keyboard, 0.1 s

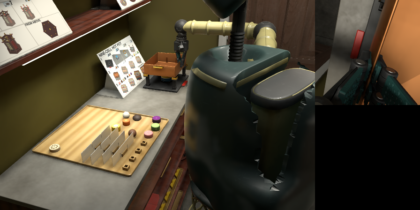R 128 685 1819, -1 100 -1, -94 -1 35, 3. Base. Camera 828, -1 47 88, 100 3 0

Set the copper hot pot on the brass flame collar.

> f1 w1 j1 x3
